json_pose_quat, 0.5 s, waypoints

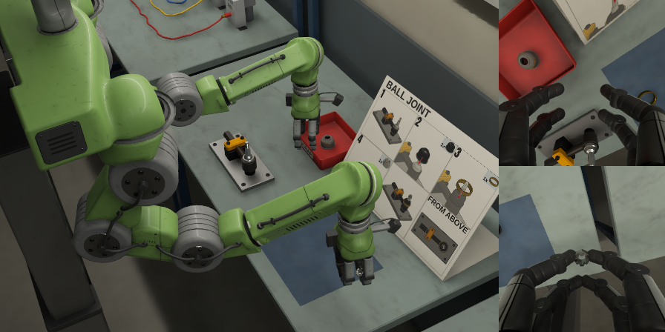R 416 -321 160, 0 0 -100, -26 -97 0, 11, tips 19 -13 146, 18 14 146, -18 5 145, -18 -5 145. L 565 133 128, 1 0 -100, -59 -81 -1, 44, tips 18 30 147, 18 -30 147, -18 -30 147, -18 30 147. Base. Camera -70 -1061 1260, 27 69 -67, 90 -43 -8
{"right": {"position": [0.416, -0.321, 0.160], "rotation": [0.000, 0.992, -0.130, 0.001], "gripper": 0.011, "thumb": [0.019, -0.013, 0.146], "index": [0.018, 0.014, 0.146], "middle": [-0.018, 0.005, 0.145], "ring": [-0.018, -0.005, 0.145]}, "left": {"position": [0.565, 0.133, 0.128], "rotation": [0.002, -0.951, 0.309, -0.006], "gripper": 0.044, "thumb": [0.018, 0.030, 0.147], "index": [0.018, -0.030, 0.147], "middle": [-0.018, -0.030, 0.147], "ring": [-0.018, 0.030, 0.147]}, "base": [0.000, 0.000, 0.000]}

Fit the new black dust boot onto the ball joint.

{"right": {"rotation": [0.000, 0.992, -0.130, 0.002], "gripper": 0.000, "thumb": [0.019, 0.002, 0.139], "index": [0.017, -0.010, 0.134], "middle": [-0.018, -0.017, 0.133], "ring": [-0.018, 0.017, 0.133]}, "left": {"position": [0.512, -0.060, 0.102], "rotation": [0.000, -0.877, 0.481, -0.002], "gripper": 0.045}}
